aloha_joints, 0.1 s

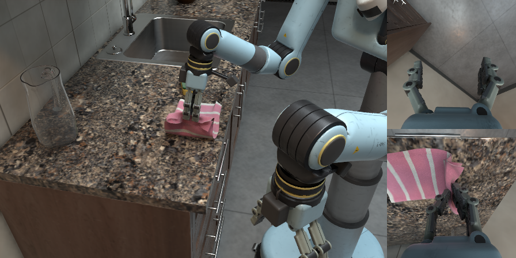R joints 18 3 105 3 -112 43, 476 -256 84, 17 0 -98, 66 74 11, 4. L joints 53 0 61 0 -114 0, 615 241 174, 0 0 -100, 0 100 0, 104. Torso joints 591. Camera 914 464 677, -42 -68 -60, -85 53 -1
[0.928, 0.000, 1.071, 0.001, -1.996, 0.000, 1.00, 0.306, 0.050, 1.836, 0.049, -1.962, 0.752, 0.04, 0.591]

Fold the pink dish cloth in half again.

[0.930, 0.001, 1.067, 0.001, -1.992, -0.001, 1.00, 0.268, 0.097, 1.898, 0.093, -1.966, 0.767, 0.00, 0.591]
